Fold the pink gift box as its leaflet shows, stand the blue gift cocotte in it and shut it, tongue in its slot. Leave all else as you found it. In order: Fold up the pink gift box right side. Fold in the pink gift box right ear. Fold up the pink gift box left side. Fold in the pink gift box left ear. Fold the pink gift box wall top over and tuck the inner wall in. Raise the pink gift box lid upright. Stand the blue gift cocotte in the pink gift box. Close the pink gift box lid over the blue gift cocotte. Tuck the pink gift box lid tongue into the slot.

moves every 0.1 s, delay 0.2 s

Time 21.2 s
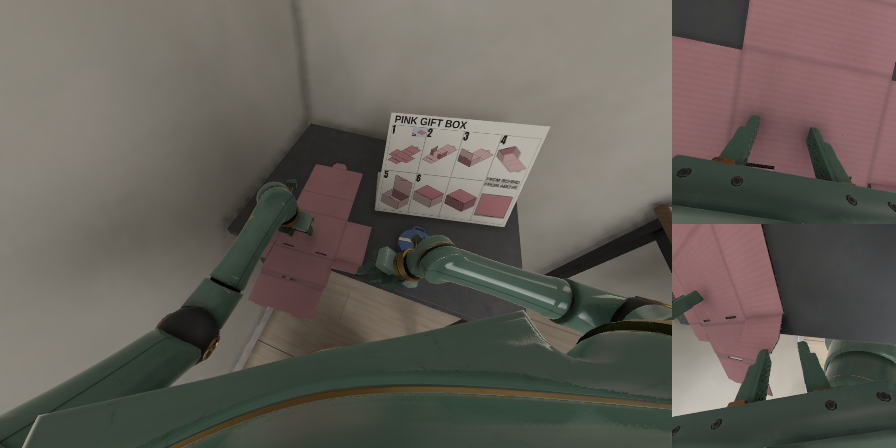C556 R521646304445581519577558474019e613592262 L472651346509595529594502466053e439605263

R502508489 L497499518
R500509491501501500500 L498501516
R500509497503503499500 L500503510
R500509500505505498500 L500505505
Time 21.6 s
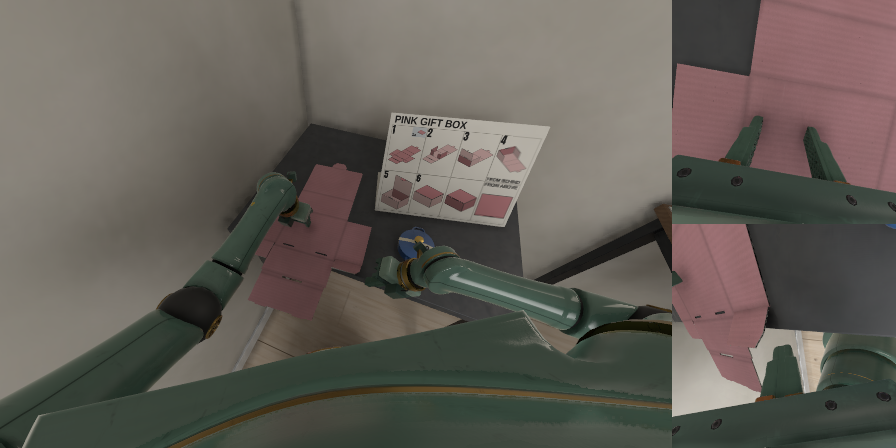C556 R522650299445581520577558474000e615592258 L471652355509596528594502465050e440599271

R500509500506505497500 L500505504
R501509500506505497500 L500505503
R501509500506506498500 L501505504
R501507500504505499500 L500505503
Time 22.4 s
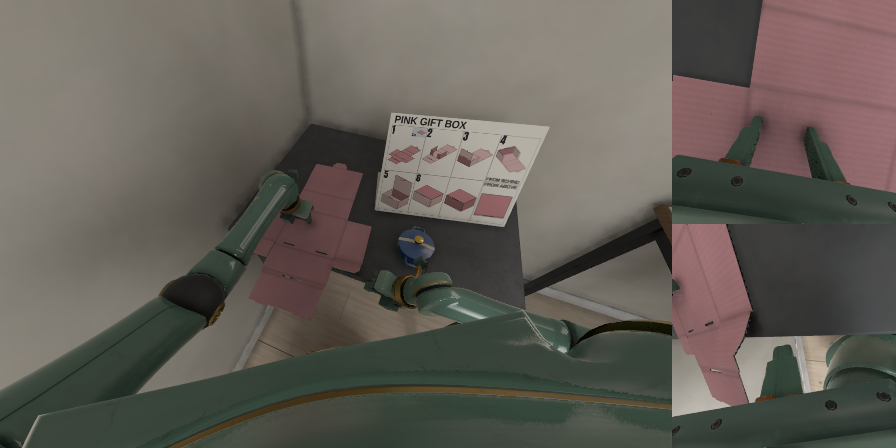C556 R522656300452580536577558473000e610598248 L471654358509595529594501465050e442596274

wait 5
L500508500
R500500501
R500500502
L500507500
L500506500
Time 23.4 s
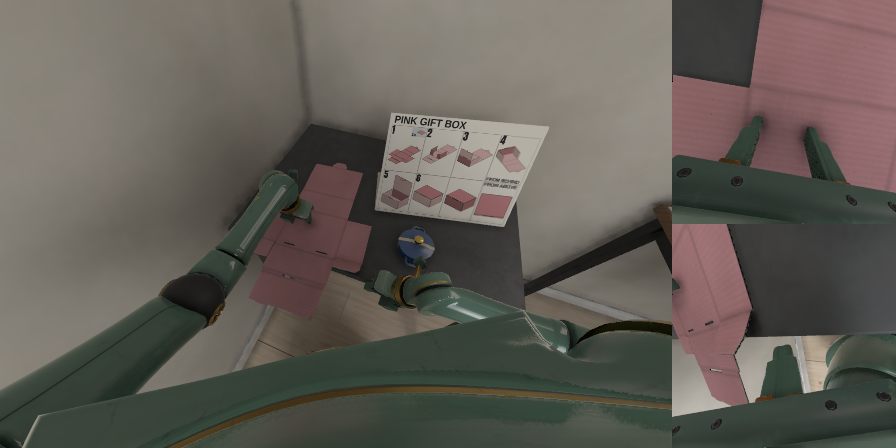C556 R522656300452580536577558473000e610598249 L472654358509595529594502465050e442596274

L499506499
L498506496
L497506493500501500500
L496506490
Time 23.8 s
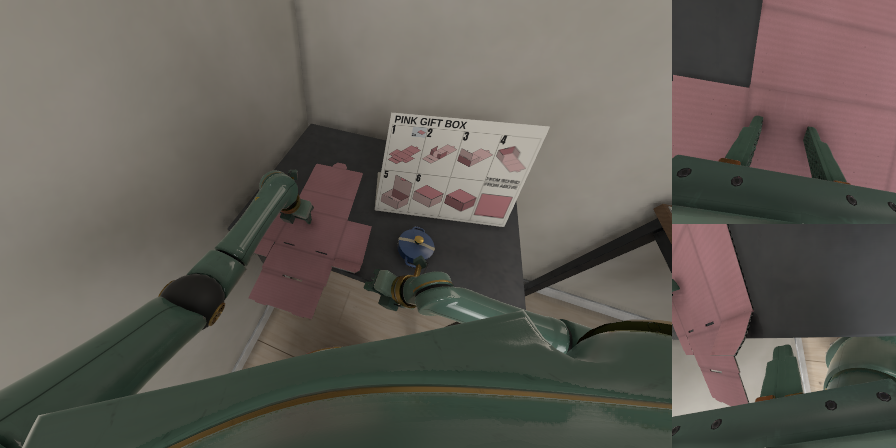C556 R522656300452580536577558473000e610598248 L471654357509595529594501465050e441597273

L496507490499501501500
L496507490
L496507490498501501500
L496507489498502501500
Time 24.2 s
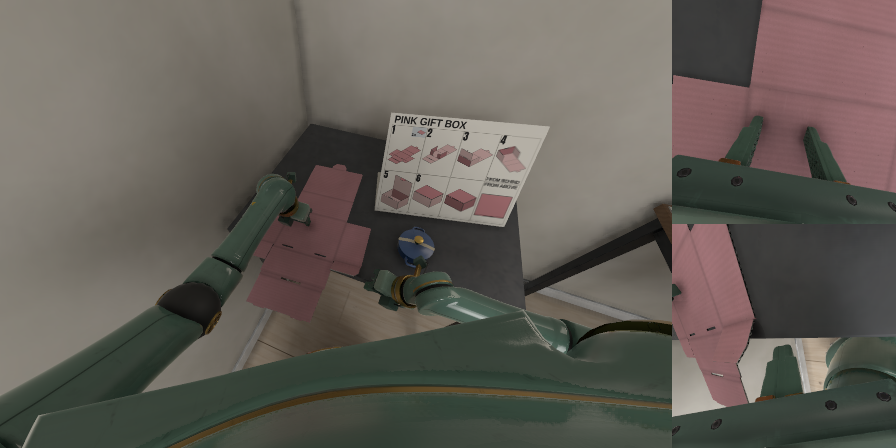C556 R522656300452580536577558473000e610598248 L471654355510595530593502464050e440599271

L495507489
L495507489499501501500
L496507489
L496506490498502501500
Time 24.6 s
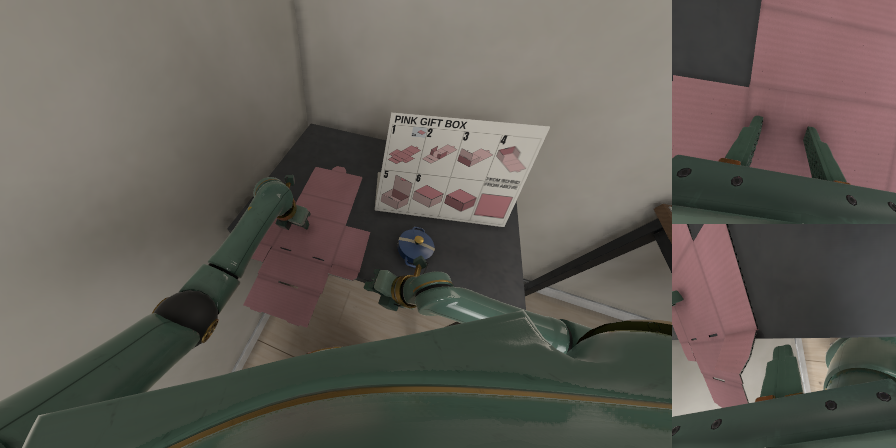C556 R522656300452580536577558473000e610598248 L470654352510595530593501463050e438601268

L496506490
L495507490
L496507491498501501500
hold
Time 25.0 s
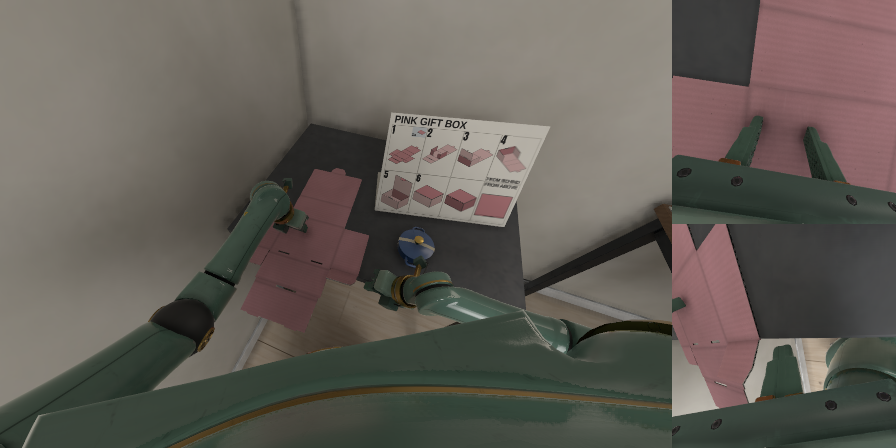C556 R522656300452580536577558473000e610598248 L469654349511595530592501461050e436603265

hold
hold
L498507495
L497507493499501501500
L497507491
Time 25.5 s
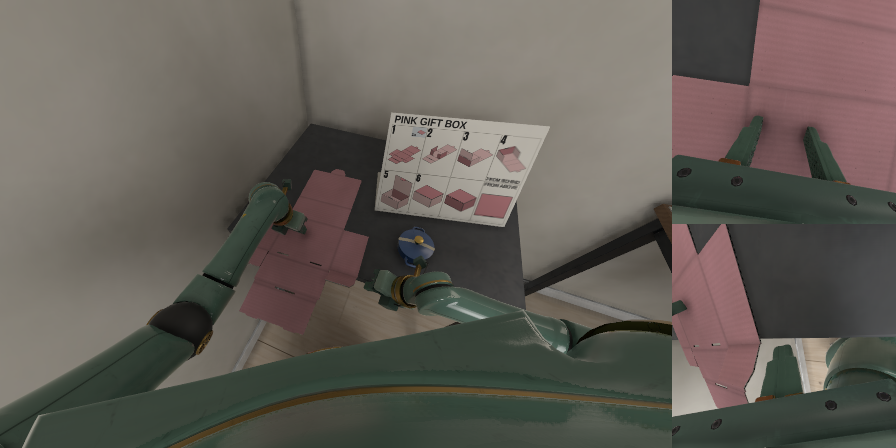C556 R522656300452580536577558473000e610598248 L468654348511595529592501461050e436604264

L496507491498501501500
L496507491
L496507491498501501500
L496507491499502501500
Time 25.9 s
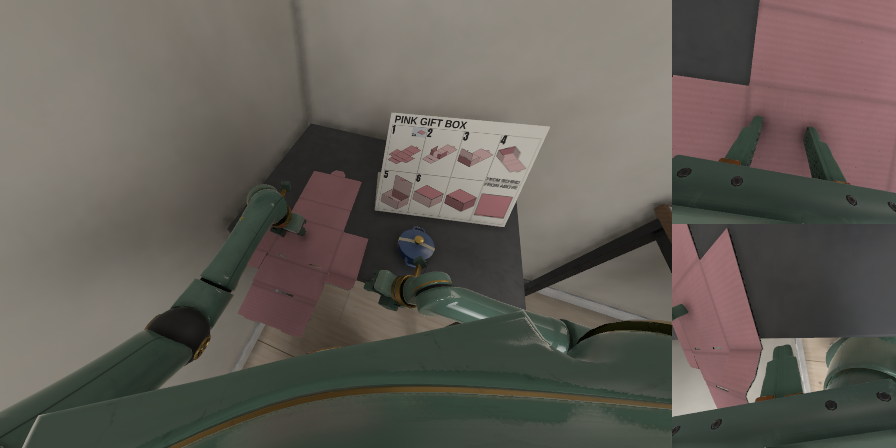C556 R522656300452580536577558473000e610598248 L467654346511595529592501460050e435605262

L496507491
L497507492498501501500
hold
hold
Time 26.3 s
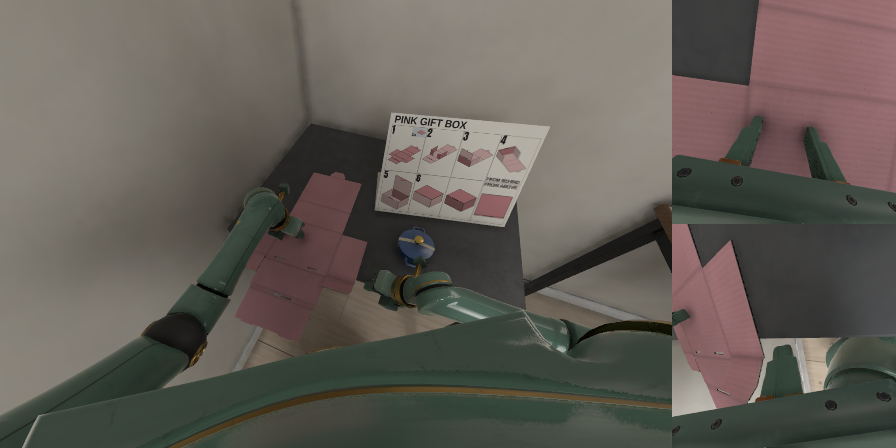C556 R522656300452580536577558473000e610598248 L467654344512595529591501459050e434606260

hold
R496503501
R492507503
R491509504
R491509504
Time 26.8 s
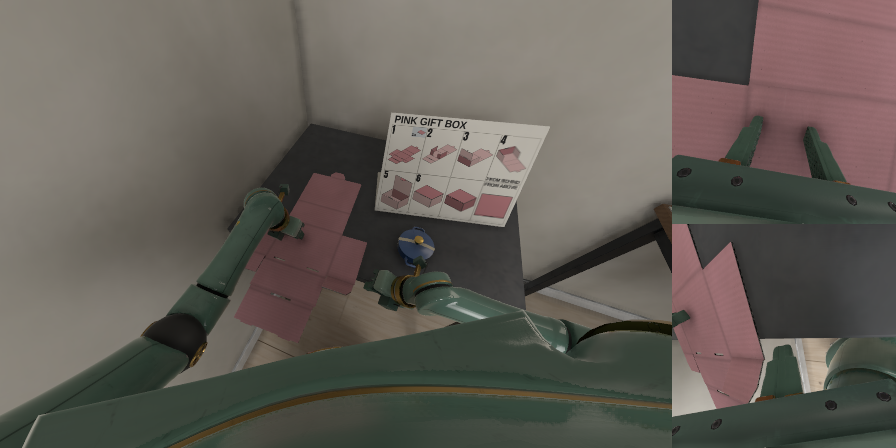C556 R521656300452580536577558473000e609598248 L466654344512595529591501458050e433606260

R491509504501499500500
R491508503
R489505504
R487501505
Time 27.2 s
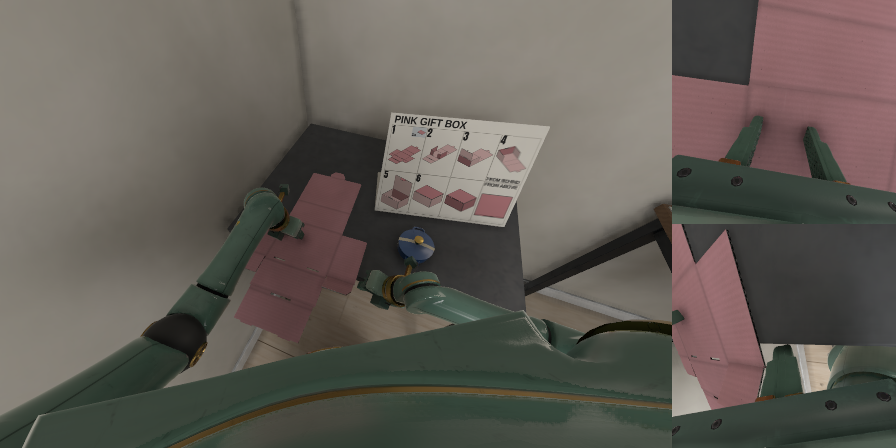C556 R517661302452580536577558474000e604603249 L467654344512595529591501458050e434606260

R491500503
hold
hold
hold
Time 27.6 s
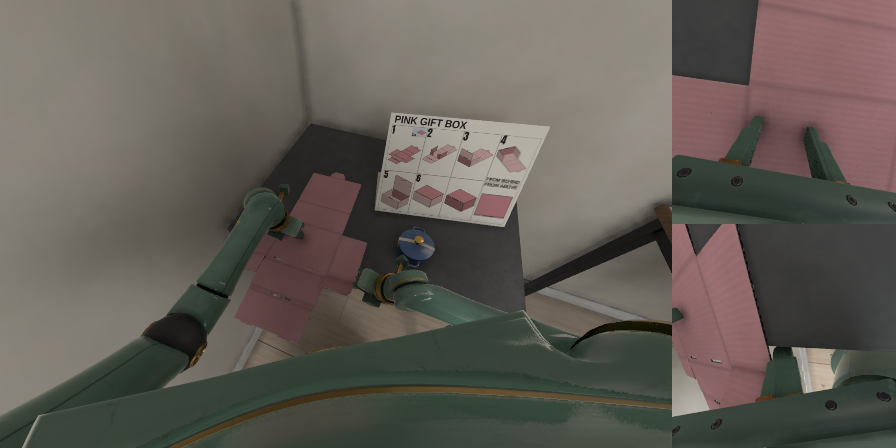C556 R513662303452580536577558474000e601605250 L467654344512595529591501458050e434606260

hold
hold
hold
R500500499
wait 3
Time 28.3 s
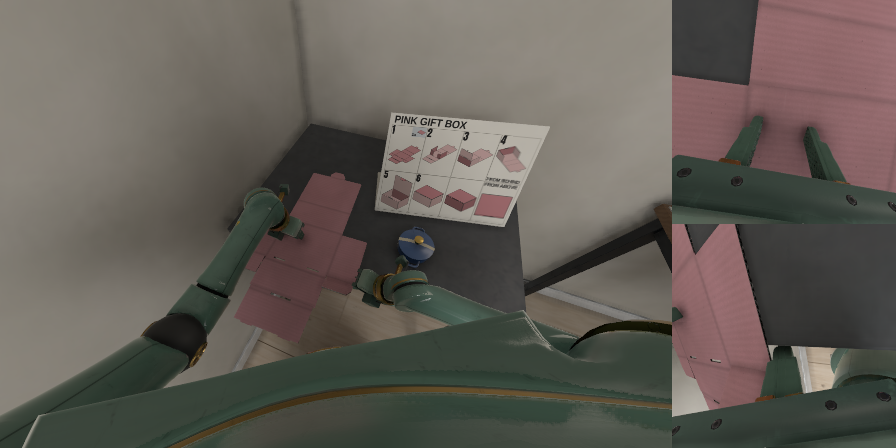C556 R513662303452580536577558474000e601605250 L467654344512595529591501458050e434606260

R501497500499500501500
R501494500
R501492500
R500493500
R500493500
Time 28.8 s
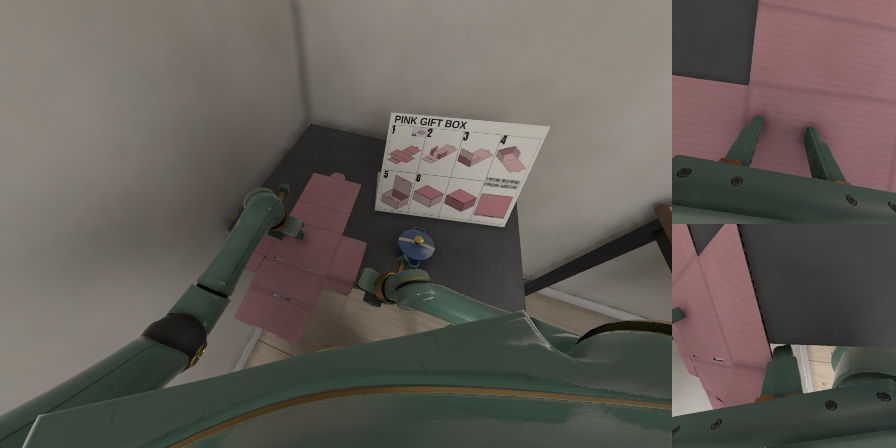C556 R513660303451580535577558473000e602604250 L466654344512595529591501458050e434606260

R499493501
R499493501e502498504
R499492501e502498504
R499492502e501499503
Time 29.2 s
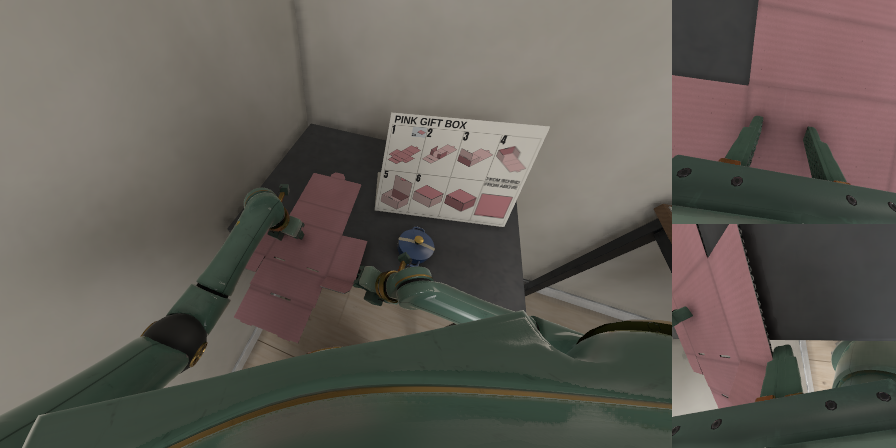C556 R513657303451580535577558473000e602604250 L466654344512595529591501458050e434606260

R499492502e500500502
R499493502e500500502
R498493502e500500502
R498492502e500500502
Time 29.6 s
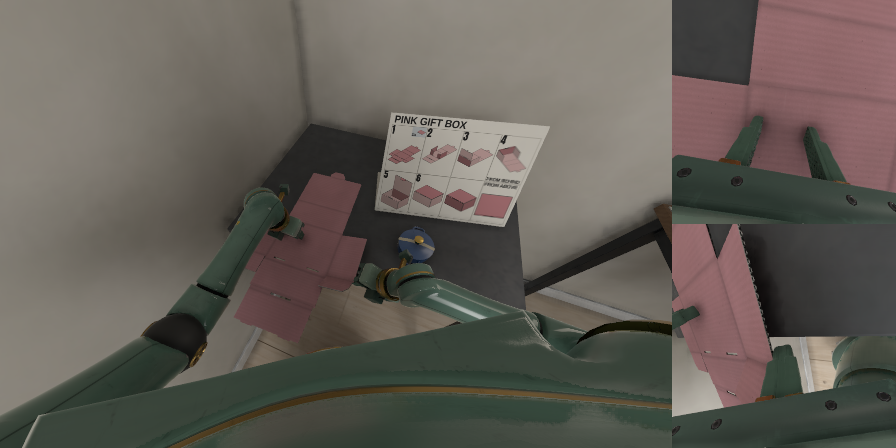C556 R513654303451580535577558473000e603603252 L466654344512595529591501458050e434606260

R498492502e499500502
R498493503e499500502
R497492503e498500503
R497492503e498501503
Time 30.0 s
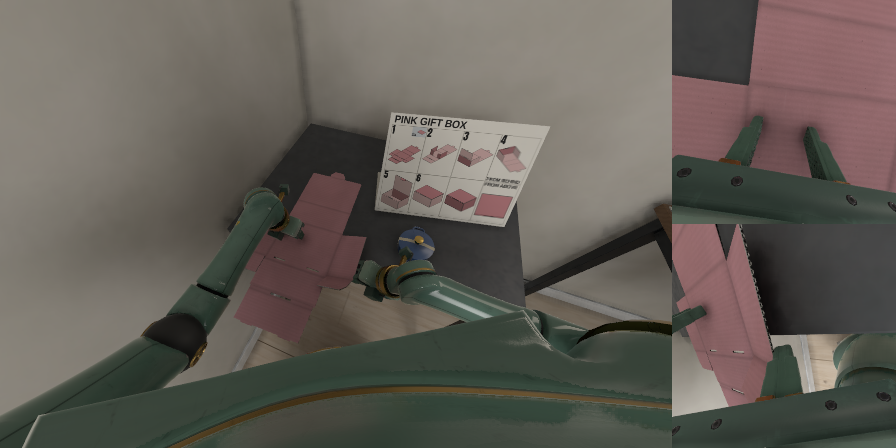C556 R513651304451580535577558473000e603603253 L466654344512595529591501458050e434606260

R496493504e497501503
R495493504e496502504
R494493505
R494493504
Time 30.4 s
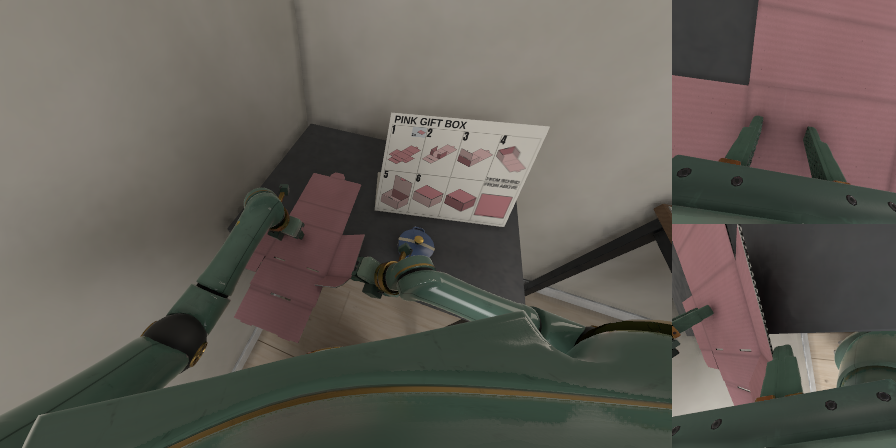C556 R512648305451580535577558473000e602603254 L466654344512595529591501458050e433606260

R493493504
R492493505
R492494505
R492495505
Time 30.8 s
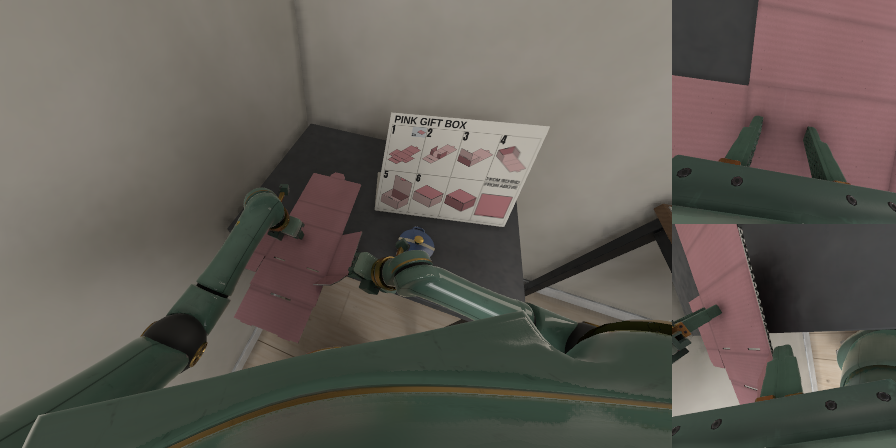C556 R509645306451580535577558473000e600604256 L466654344512595529591501458050e433606260

R491495505
R490496505
R490497504
R490497503
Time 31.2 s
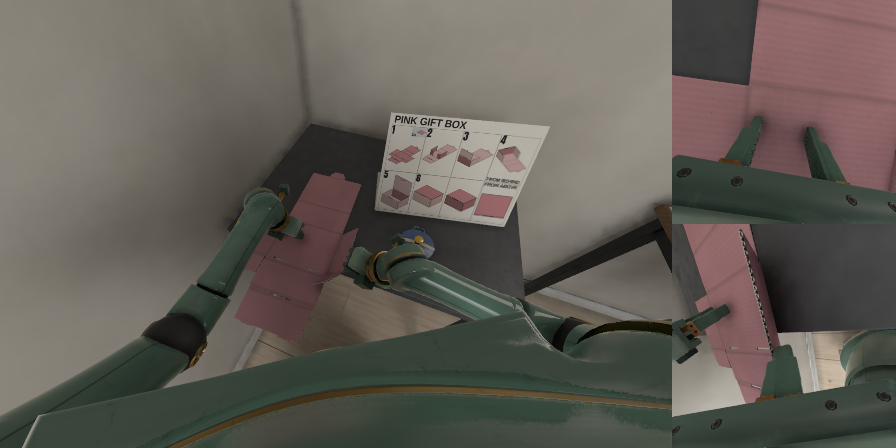C556 R506643308451580535577558473000e597606258 L466654344512595529591501458050e433606260

R491497503
R491498504
R491498505
R491498506
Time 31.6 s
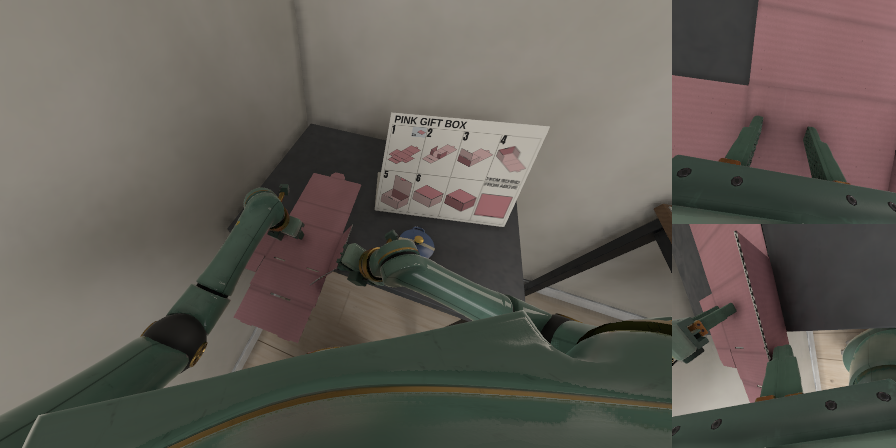C556 R503641309451580535577558473000e593607259 L466654344512595529591501458050e433606260

R492499507
R495499505
hold
hold
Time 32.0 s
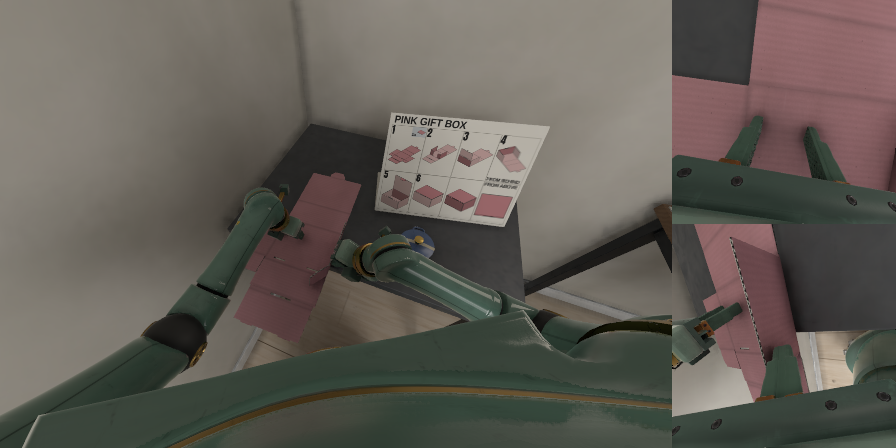C556 R500641311451580535577558473000e589608262 L466654344512595529591501458050e434606260

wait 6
R498500501
R496500502500501500500
R494499502
R493499502501501500500
R493499502
